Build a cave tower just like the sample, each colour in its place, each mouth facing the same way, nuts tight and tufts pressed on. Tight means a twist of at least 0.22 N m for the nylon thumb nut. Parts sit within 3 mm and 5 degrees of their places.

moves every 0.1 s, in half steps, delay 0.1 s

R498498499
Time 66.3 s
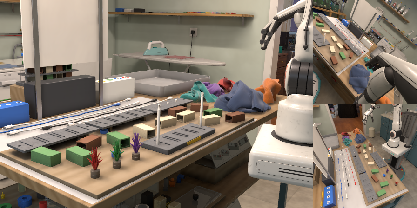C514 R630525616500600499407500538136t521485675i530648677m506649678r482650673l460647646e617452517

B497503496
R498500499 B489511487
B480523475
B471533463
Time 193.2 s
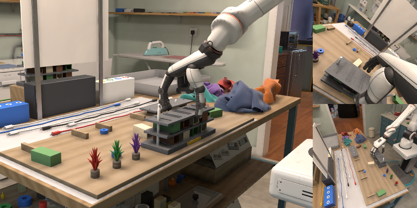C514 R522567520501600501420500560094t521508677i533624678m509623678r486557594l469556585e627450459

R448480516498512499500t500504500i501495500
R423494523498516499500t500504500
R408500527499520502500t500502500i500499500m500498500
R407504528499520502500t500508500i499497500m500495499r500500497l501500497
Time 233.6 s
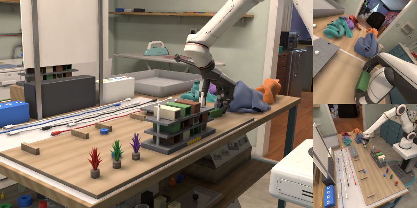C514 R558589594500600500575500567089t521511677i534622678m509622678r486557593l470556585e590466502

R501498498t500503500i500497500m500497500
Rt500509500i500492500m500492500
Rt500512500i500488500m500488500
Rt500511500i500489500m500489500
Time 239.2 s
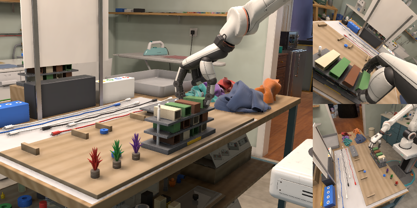C514 R533567536500600500420500560065t521523676i534610678m509610678r486560580l469559572e626450458

R500510500t501509499i499495499m501495499
Rt500503500i500498500m500498500
Rt500499500i500501500m500501500
Ri500502500m499502500
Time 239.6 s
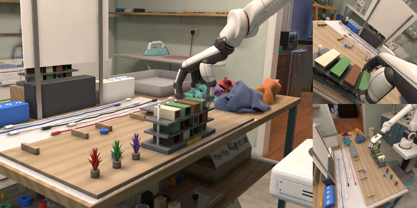C514 R533568536499600501420499560068t521521677i534610678m509611678r486560580l469559572e626450458

Rt500499500i500502500m500503500
Rt500499500i500503500m500503500
Rt500495500i500505500m500505500r500499502l500499502
Rt501489500i500510500m500509500r501496504
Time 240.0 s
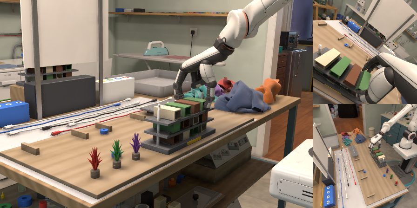C514 R533568536500600500420500560074t521519677i534614678m509615678r486560580l469559573e626450458

Ri500508500r500498508l501497507
Rt500495500r500499506l501499504
Rr500500504l502497505
Rr500500503l501498504
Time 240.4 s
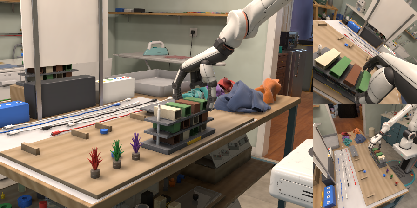C514 R533568536500600500420500560091t521510677i534622678m509622678r486557588l470556579e626450458

Rr500500503
Rr500500503l500500502
Rr500500503l500500502
Rr500500503l500501502
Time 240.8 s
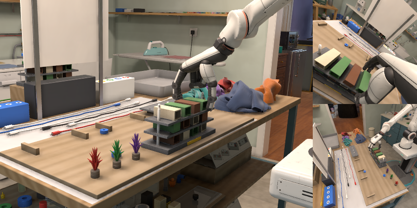C514 R533568536500600500420500560091t521510677i534622678m509622678r486557592l470555583e626450458

hold
Rt500503500i500497500m500497500
Rt500509500i500491500m500492500
Rt500512500i500488500m500488500
Rt500511500i500489500m500489500
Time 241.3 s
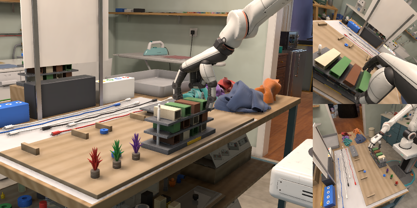C514 R533568536500600500420500560079t521516677i534616678m509616678r486557594l469555584e626450458

Rt500501500i500499500m500499500
Rt500504500i500499500m500500499r500501497l501500498
R503500500t501506499m500499499r500500496l501501496
R503500502t501508499i499495499m500496499r500500496
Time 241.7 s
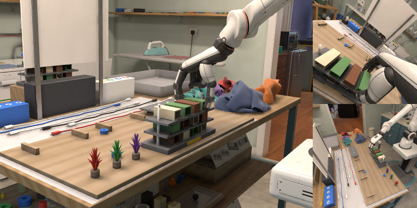C514 R533568536500600500420500560069t521522677i534611678m509612678r486557591l470556582e626450458

Rt500509499i499494499m500494499r500500496l501501496
R503500502t500509499i499493499r500500496l500501497
Rt500507500i500495500m500496500l500500498
Rt500502500i500499500m500499500r500500501l500500501
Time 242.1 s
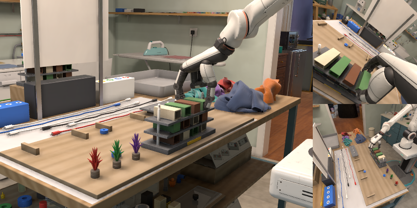C514 R534568536500600500420500560067t522522677i534610678m509610678r486557587l470557578e626450458

Rt500499500i500501500m500501500r500500503l500500502
Rt500499500i500502500m500502500l500500502
R500500500t500498500i500502500m500503500
Rt500497500i500503500m500503500
Rt500494500i500506500m500506500r500500501l501499501
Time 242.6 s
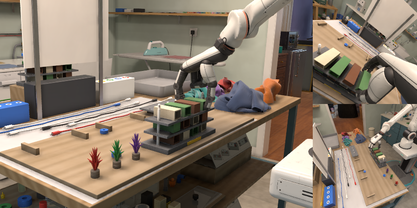C514 R534568536500600500420500560072t522520676i534613678m509613678r486557589l469557580e625450458

Rt500489500i500509500m500508500r500500502l500500502
Rt500493500r500500503l500500502
Rl500500502
Rr499500502l500500502
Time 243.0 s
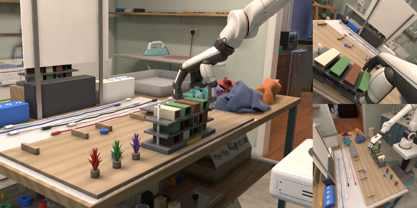C514 R534568536500600500420500560090t521511676i534622678m509621678r486557592l469556582e625450458

Rl501499502
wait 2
R502474504t500495500i500505500m500505500
R499448512m500506500
R493438537i500504500
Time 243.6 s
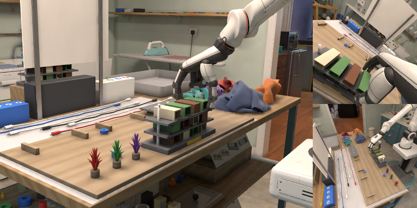C514 R534565537499600500420499560095t521508677i534625678m509625678r486557594l470555584e627450457

R487446562
R481462583t500499500
R478476593
R479504596
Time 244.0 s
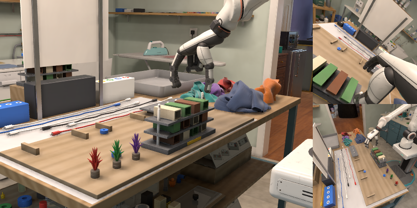C514 R530554552500600500420500560101t521505676i534627678m509627678r486557594l470555584e619450465

R479526596
R479538596
R479540596
R480542592
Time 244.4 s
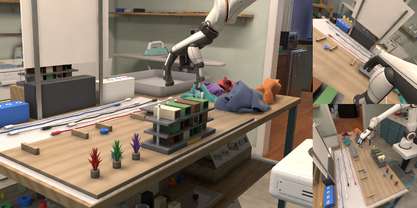C514 R525560573500600499420501560101t521505676i534627678m509627678r486557594l470555584e607454484

R478544593504502501500
R479542596
R478540593503502502500
R478540593
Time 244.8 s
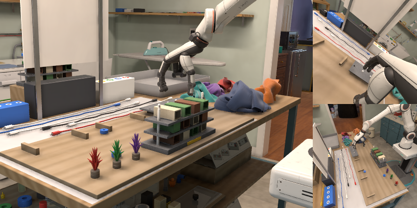C514 R520569594501600498420502560101t521505676i534627678m509627678r486557594l470555584e597463502

R480542592
R481538580
R485532564
R491518536
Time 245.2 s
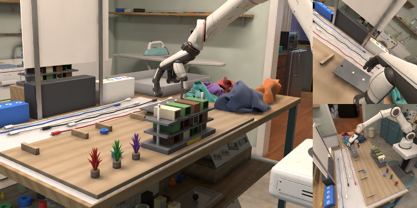C514 R515578613501600498420502560101t521505676i534627678m509627678r486557594l470555584e591476517

hold
R500496497
hold
hold
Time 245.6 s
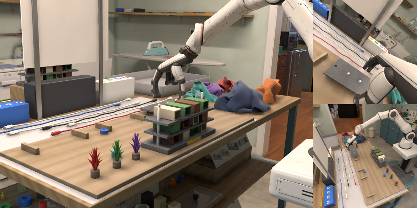C514 R515580616500600500420500560101t521505676i534627678m509627678r486557594l470555584e591476518

hold
R500496497
R498496496
hold
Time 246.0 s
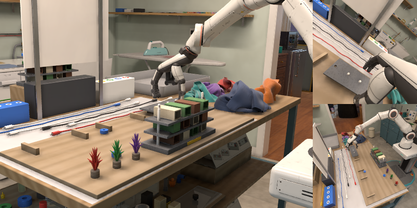C514 R514580616500600500420500561101t521505676i534627678m509627678r486557594l470555584e591476517

hold
hold
R498518496
R496536492500498500500
R498538493
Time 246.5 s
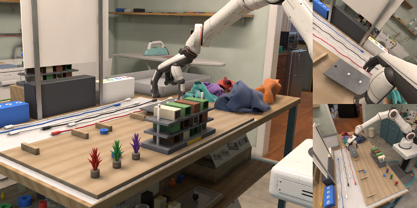C514 R514583616500600500420500560101t521505676i534627678m509627678r486557594l470555584e590477518

R500524497
R501510498
hold
hold
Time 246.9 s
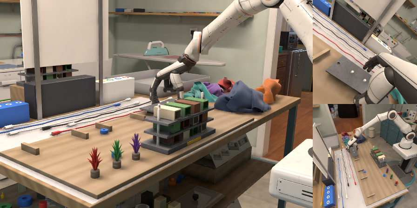C514 R513588615500600500420500560101t521505676i534627678m509627678r486557594l470555584e589478519

Rt500504500i500497500m500497500
Rt500509500i500491500m500492500
Rt500513500i500487500m500488500
Rt500501500i500499500m500499500
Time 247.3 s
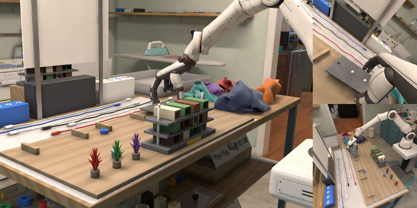C514 R513588615500600500420500560084t521513677i534618678m509619678r486557594l470555584e589478519

Rt500507500i500498500m500498500r500500498l500500499
R501498498t501519499i499493500m500494499r500500496l500500497
Rt502530497i499486499m500487498r500500496l501501496
Rt502529496i499486499m500488498r500500496l501501496
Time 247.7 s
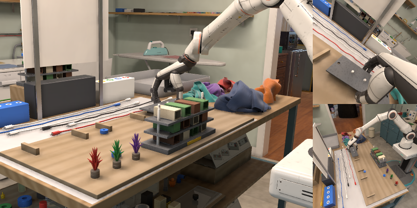C514 R513588615500600500420500560080t521517677i534618678m509618678r486557590l470556581e589478519

Rt502531495i499483498m500484497r500500496l501501496
R500492500r500501496l501501497
R501486498t501529496m499485498r500501496l500501497
R501476498t501528496i499485499m499486498r500501496l500501497
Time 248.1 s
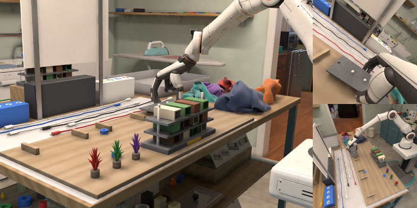C514 R513587615500600500420500560079t522517677i534617678m509617678r486557585l470557577e590478519

R501472498t501527497m500487498r500501496l500501497
R501478498t501525497i499486499m500488498r500501497l500501497
R501488498t501524497i499487499r500502497
Rt501523497m499489498l500501498
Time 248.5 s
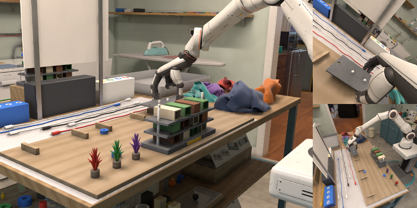C514 R513584615500600500420500560079t521517677i534617678m509617678r486559581l469559573e590477518

Ri499488499r499502499
R501494496t501522497m500490498r499502499
R499486477t501522498
R498478456
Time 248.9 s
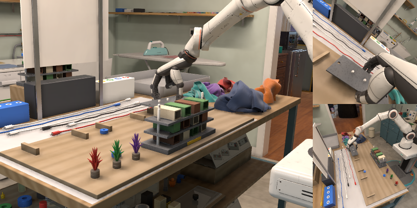C514 R513583614500600500420500560079t521516677i534617678m509617678r486561579l469560572e590476517

R496468435
R495464419
R493462408
R492462402t502523497m499489498
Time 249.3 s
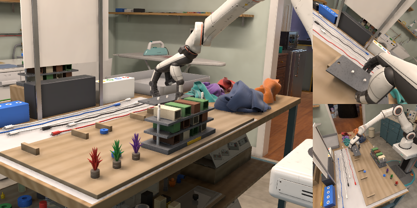C514 R512576597499600501420499560080t521516677i534617678m509617678r486561579l469560572e594466504

R492464402
R492464402
R494462404
R493462405
